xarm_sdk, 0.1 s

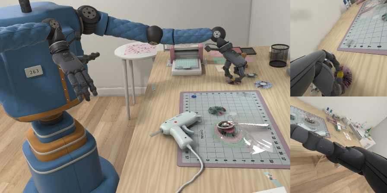R 463 14 935, 0 0 -100, 100 0 0, 96, tips 124 1 32, 32 128 111, 6 124 121, -21 133 108. L 582 703 773, 0 0 -100, -99 -14 0, 7, tips 17 -29 108, 25 -61 109, 6 -44 67, -13 -42 59. Camera 1281 -289 1316, -73 51 -46, 60 79 -9
right.set_servo_cartesian([462.9, 13.7, 934.6, -179.9, 0.1, 90.1])
right.set_gripper_position(850)
right.move_thumb(123.9, 1.1, 32.3)
right.move_index(31.5, 128.3, 110.8)
right.move_middle(5.6, 123.6, 120.8)
right.move_ring(-20.7, 133.3, 107.7)
left.set_servo_cartesian([581.8, 702.6, 773.3, -179.8, -0.2, -81.7])
left.set_gripper_position(64)
left.move_thumb(17.5, -28.6, 107.6)
left.move_index(25.2, -60.5, 108.9)
left.move_middle(5.6, -44.1, 67.1)
left.move_ring(-13.4, -41.5, 59.3)

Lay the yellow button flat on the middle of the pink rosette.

right.set_servo_cartesian([462.9, 13.5, 934.6, -179.9, 0.1, 90.1])
right.move_thumb(123.8, 0.4, 31.8)
right.move_index(31.7, 128.4, 110.7)
right.move_middle(5.6, 123.0, 121.5)
right.move_ring(-20.3, 133.3, 107.8)
left.set_servo_cartesian([580.9, 703.2, 767.1, -179.9, -0.1, -81.7])
left.set_gripper_position(33)
left.move_thumb(18.1, -30.7, 106.4)
left.move_index(25.2, -56.9, 107.3)
left.move_middle(5.6, -44.1, 67.6)
left.move_ring(-13.2, -41.5, 59.2)
